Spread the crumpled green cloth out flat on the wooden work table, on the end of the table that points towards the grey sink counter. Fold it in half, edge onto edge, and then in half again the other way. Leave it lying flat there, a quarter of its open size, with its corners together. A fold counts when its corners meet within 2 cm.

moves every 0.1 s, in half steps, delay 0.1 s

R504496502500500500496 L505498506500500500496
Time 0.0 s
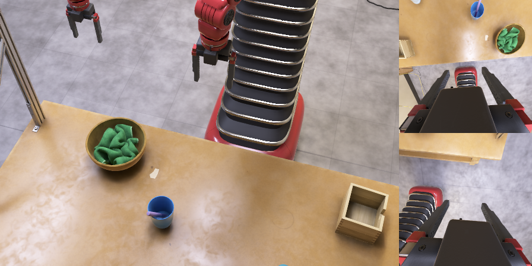C554 R401797571500600500404500529080e448735583 L508745472500600500404500529080e538678512

R505496496497502500500 L502494499497500503500e492502509
R505492490493504501500 L504492489491500505500e480512525
R505490485489506502500 L516496488487498503500e473518542
R506488482486508502500 L528506492486498502500e476530549
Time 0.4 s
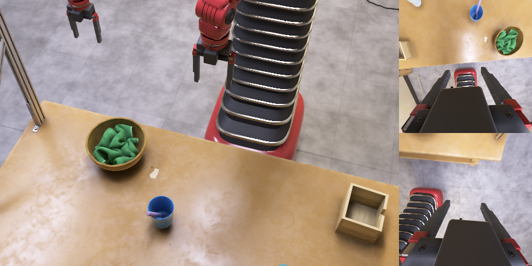C554 R401796570500600498405500530076e448735583 L507744471498600498404499529076e537678513

R506488482486510502500 L532508494484496500500
R506486479484510500497 L532504488482496500497
R507482468479514500500e498500504 L537500476474494501500e498550541
R507476457470518502500 L547500462464494504493e505550551
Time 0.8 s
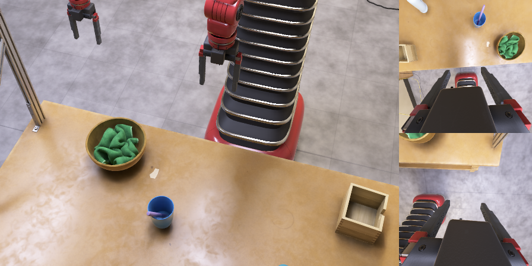C554 R402795567499600490406502534073e450735583 L512745469497599490404500527076e534683520

R508468445463522503496e514498504 L556500452456492507500e520556560
R509464440460524503493e528508489 L566496448453492506497e532568559
R510464441466522503500 L569492446454492505500e551582532
R511466443474516501500 L566488445461492504500e572592498
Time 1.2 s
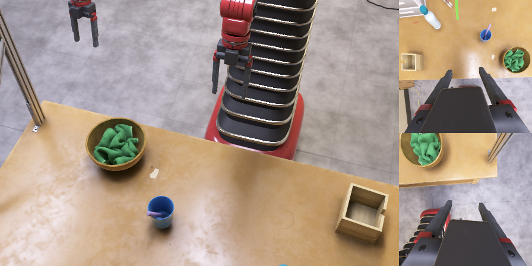C554 R402791558496596471411509544066e453735583 L520746462494595469403501523066e537692528

R511470448483512502500 L558490450469494503500e590596470
R510470447487508500496 L557498453473496502497e606592454
R512462434489506502500e511494472 L571504447473498502500e627586449
R516452418490506501497e508492467 L593506433470498505497e645576444
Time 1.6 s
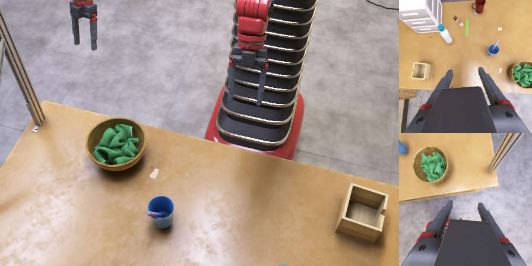C554 R403786549493592462414513549062e456735580 L529744453494587451402503518063e550706526

R520442404490506501500e507488459 L612506422467498507500e656572445
R522440394490506501496e504484459 L621508414465496509497e648572451
R521440392490506501500e503484461 L624508411465496509500e638576461
R519438394489506502496e499480462 L623502410464496510497e621568472
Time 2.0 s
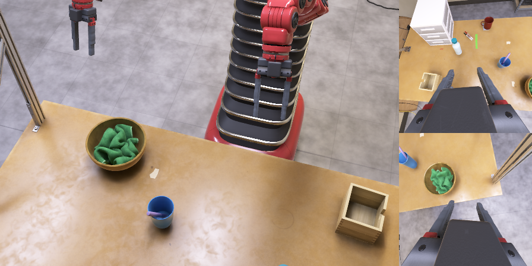C554 R406778534491590458416515551055e457733574 L545744440493577436401504516057e572718518

R519438394489506502500e498474464 L626502410464496510500e612570480
R521440392489506502497e494470466 L625496409462496511497
R521438392490506501500e492466470 L626498410462494509500
R521436392489506502496 L629498410462494509497
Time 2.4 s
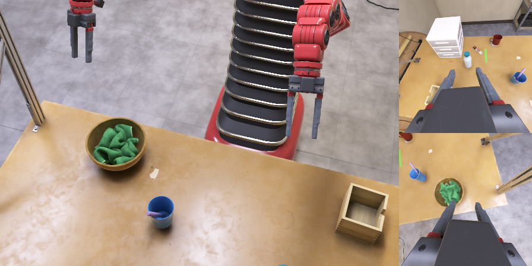C554 R408769517489588454417518553048e457729568 L564745426492563423401503513051e590728514

R519438394489506502500 L629496410460494508500
R519440402489504502500 L620494418462494509500
R515458432 L588498443471496506500
L552496471
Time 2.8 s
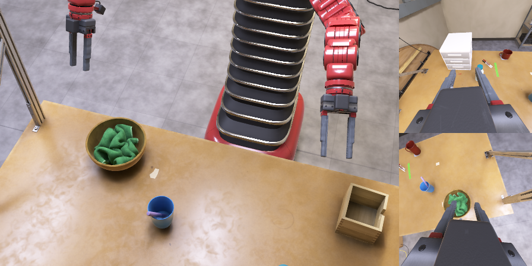C554 R411760500487586450419520555044e454722564 L583745411492547412400501509048e602735514

R504490489
L508498501
hold
hold
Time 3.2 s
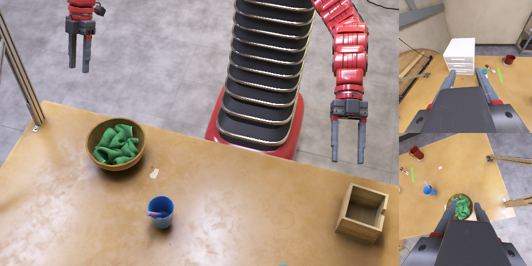C554 R412758497487585449419520554044e453720563 L587744409492542410400500509048e605737514

R501500502 L503502500
R503506503e497508500 L503508500e493506498
R503516503e497518500 L503518503e494518500
R503530503e497532500 L503530503e494530500
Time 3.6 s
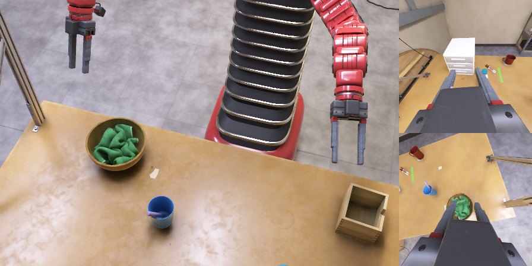C554 R411759497487585449419520554044e453720563 L587746408492542410400500509048e605738514

R501542502e497544500 L501540504e495544497
R501554502e497554500 L501552502e495556497
R501564502e499562498 L501562502e495566497
R501570502e502568499 L501570502e496570498
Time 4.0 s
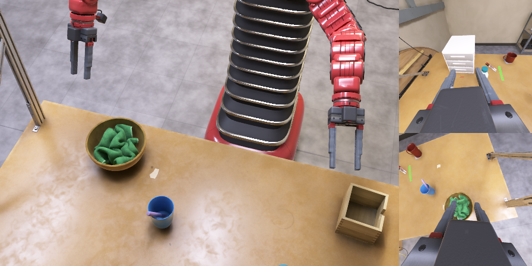C554 R411766497487585449419520554044e453727563 L587753409492542410400500508048e605743514

R503566503e502564499 L503566503e496566498
R504560502e500560497 L503560503e496562498
R503554503e499558498 L501554502e495558497
R501554502e499558498 L501554502e493558495
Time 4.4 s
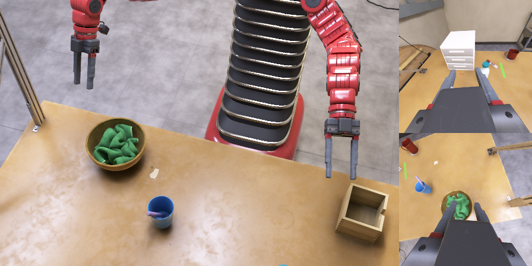C554 R411777497487585449419520554044e454737563 L587764409492542410400500508048e605754515

R501556502500502500500e497560500 L501556502e495560497
R501558502e497560500 L501558502e495560497
R503560503e497560500 L501558502e495562497
R503560503e497562500 L501560502e495562497
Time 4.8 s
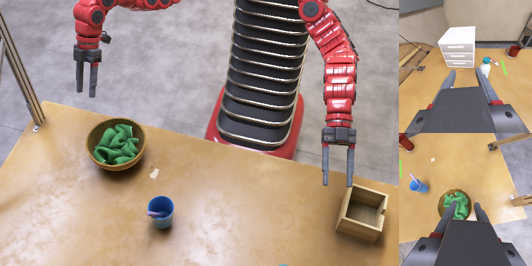C554 R411786497487585449419521555044e454747563 L587773409492542410400500508048e605763515

R501560502e497562500 L501558502e495562497
R501558502e496562498 L503558503e495562497
R501560502e496562498 L501560502e495564497
R503558500e497562500 L501560502e495564497
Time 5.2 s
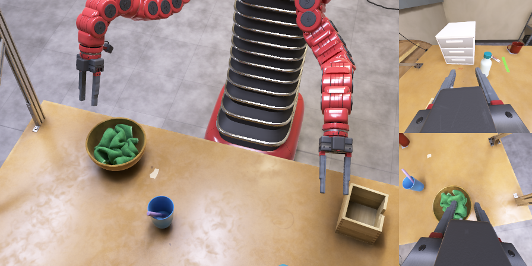C554 R411796497487585449419520555044e454756563 L587783409492542410400500508048e605773515

R503560500e497562500 L501560502e495564497
R501558502e497562500 L503560503e495564497
R503560503e497564500 L503560503e496564498
R503558503e497562500 L501560502e495564497
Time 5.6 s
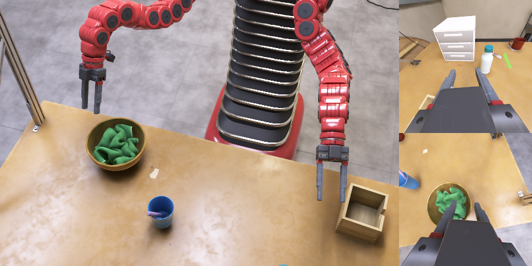C554 R411805497487585449419520555044e454766563 L587792409492542410400500508048e605783515

R503560503e497564500 L501560502e495564497
R501558502e496562498 L501556502e495562497
R501552502e494558500 L501550502e496558495
R501540502e493548501 L501540502e496548495
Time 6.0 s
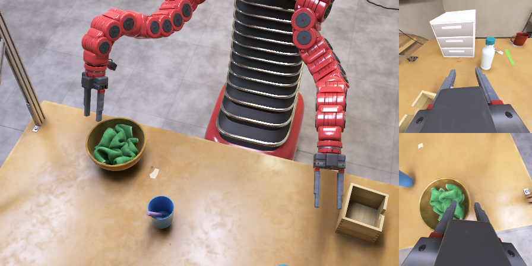C554 R411816497487585449419521555044e454776563 L587803409492542410400500508048e605793515

R501528502e494534500 L503528503e498534494
L503516503e497522497
hold
hold
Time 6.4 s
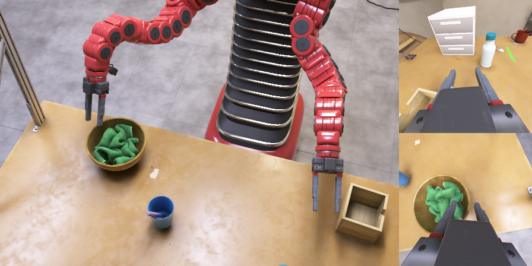C554 R411821497487585449419520555044e453783563 L587807409492542410400500509048e605799514

hold
hold
R503518503503498497500 L501500502
R503536503508496493500
R501550502511496491500
